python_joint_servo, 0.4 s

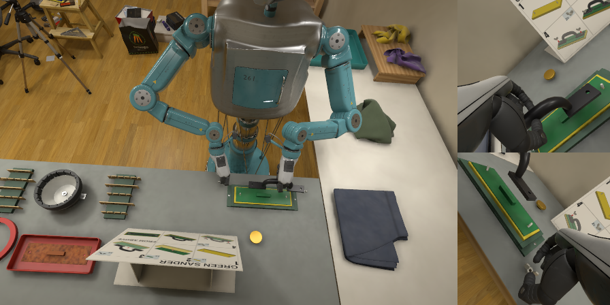R joints 57 41 -97 115 13 -62 78, 396 -118 875, 0 0 -100, 96 29 0, 11, tips 17 28 106, 17 65 108, 6 43 74. L joints 41 26 -56 114 16 -91 60, 454 95 974, -2 -2 -100, -100 1 2, 7, tips 16 -30 107, 18 -60 108, 6 -45 63. Torso joints 410. Base. Camera 872 -133 1857, -52 3 -85, -4 100 6
right.servo_j([0.988, 0.724, -1.699, 2.001, 0.226, -1.085, 1.363])
right.gripper.move(0.011)
right.move_thumb(0.017, 0.028, 0.106)
right.move_index(0.017, 0.065, 0.108)
right.move_middle(0.006, 0.043, 0.074)
left.servo_j([0.711, 0.457, -0.982, 1.988, 0.282, -1.595, 1.042])
left.gripper.move(0.007)
left.move_thumb(0.016, -0.030, 0.107)
left.move_index(0.018, -0.060, 0.108)
left.move_middle(0.006, -0.045, 0.063)
torso.move(0.410)
base.move(0.000, 0.000, 0.000)

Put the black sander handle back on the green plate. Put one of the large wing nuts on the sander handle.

right.servo_j([0.976, 0.718, -1.700, 1.988, 0.213, -1.080, 1.369])
right.move_thumb(0.017, 0.029, 0.107)
right.move_middle(0.006, 0.044, 0.073)
left.servo_j([0.727, 0.329, -1.056, 1.790, 0.211, -1.497, 1.073])
left.gripper.move(0.000)
left.move_thumb(0.017, -0.045, 0.099)
left.move_index(0.023, -0.038, 0.091)
